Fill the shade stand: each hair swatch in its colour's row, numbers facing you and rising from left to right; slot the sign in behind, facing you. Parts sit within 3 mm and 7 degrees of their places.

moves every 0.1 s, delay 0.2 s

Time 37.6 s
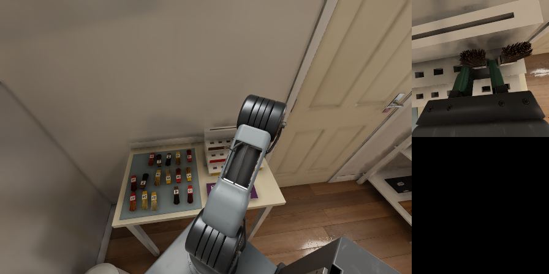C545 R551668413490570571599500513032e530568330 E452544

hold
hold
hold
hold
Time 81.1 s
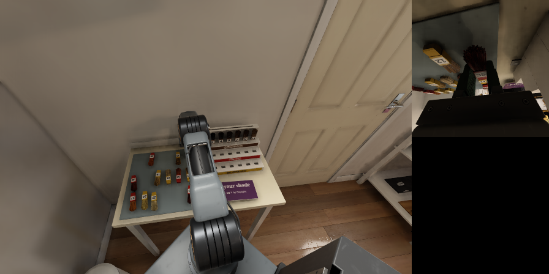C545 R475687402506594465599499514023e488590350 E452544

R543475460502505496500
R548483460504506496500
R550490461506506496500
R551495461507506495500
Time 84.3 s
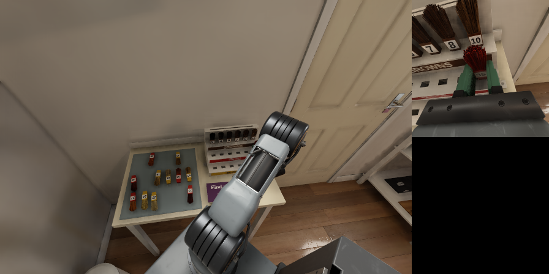C545 R564675404487533593599500514023e548582331 E452544

R500505501
R500505501500500500514
R500503501500500500509
hold
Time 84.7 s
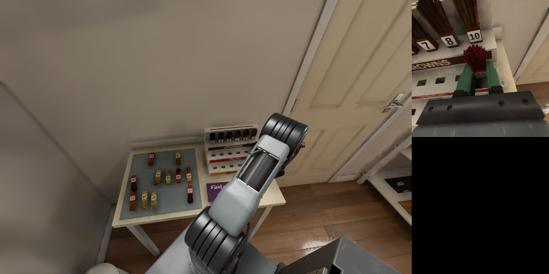C545 R564677404486533593599500514023e548583332 E452544

hold
hold
hold
hold
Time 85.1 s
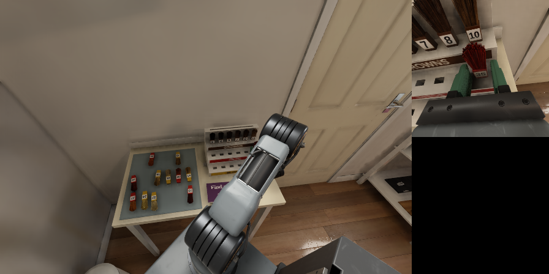C545 R564677404486533593599500514032e548584332 E452544

hold
hold
hold
hold
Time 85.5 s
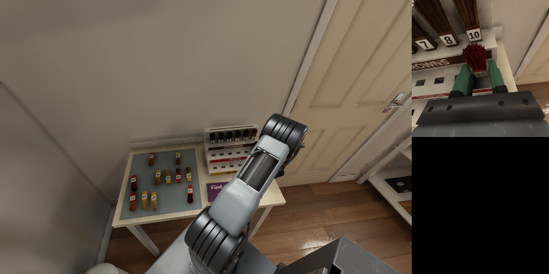C545 R564677404486533593599500514032e548584332 E452544

R501496490
R499493481
R487492477495503499500
R472493478489506499504
R457502480483508499500
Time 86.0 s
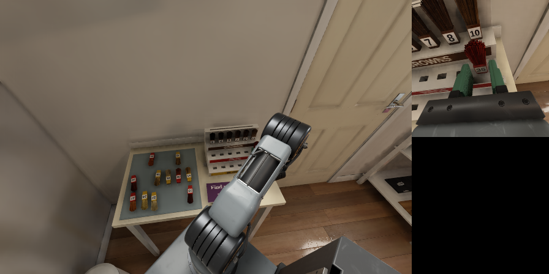C545 R564675398487534593599500513032e547578328 E452544

R448512481480508498500
R445516479479506497500
R445516475478504497500
R446514471478503498500
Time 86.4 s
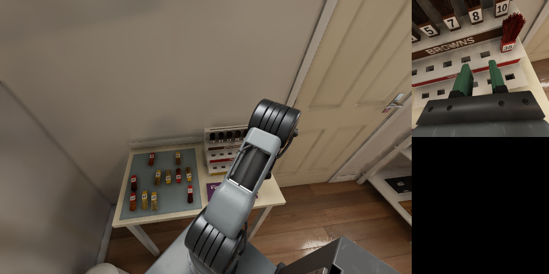C545 R544678389499557582600499502036e530567329 E452544

R447512469479502498500
R449510467481500499500
R449509466481499500500
R449507466482498500500
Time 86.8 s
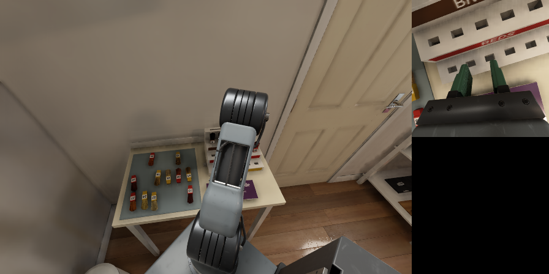C545 R520684376505580559600495498036e512560328 E452544

R448506467483497501500
R447506468485497503500
R448506471487496503500
R454508477489496503500
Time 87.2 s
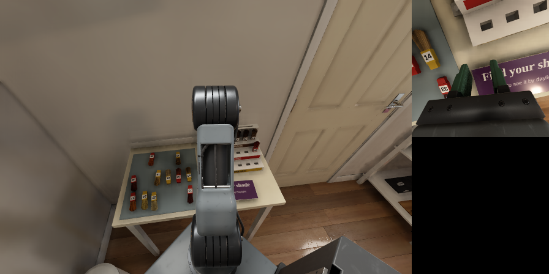C545 R497687361503593536600496503036e496558324 E452544

R463510483491497502500
R477512491494498501500
R488513498
R496508501
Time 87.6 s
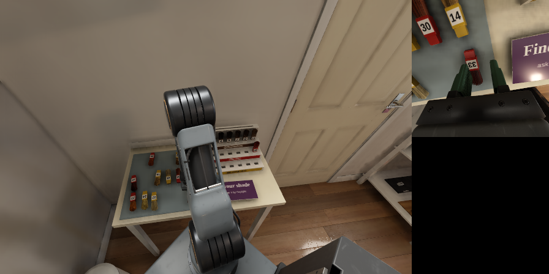C545 R479691350499598521600499508036e485560325 E452544

hold
hold
hold
hold
